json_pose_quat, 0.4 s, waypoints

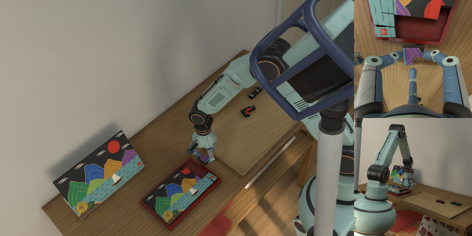R 423 171 69, 0 -1 -100, 91 -41 0, 46, tips 0 -32 146, 28 17 146, -25 14 145. Base. Camera -226 748 1221, 56 -40 -73, -69 -71 -13
{"arm": {"position": [0.423, 0.171, 0.069], "rotation": [0.003, 0.839, 0.544, -0.003], "gripper": 0.046, "thumb": [0.000, -0.032, 0.146], "index": [0.028, 0.017, 0.146], "middle": [-0.025, 0.014, 0.145]}, "base": [0.000, 0.000, 0.000]}

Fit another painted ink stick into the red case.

{"arm": {"position": [0.424, 0.216, 0.056], "rotation": [-0.001, 0.858, 0.514, -0.002], "gripper": 0.031, "thumb": [0.000, -0.030, 0.146], "index": [0.026, 0.013, 0.146]}}
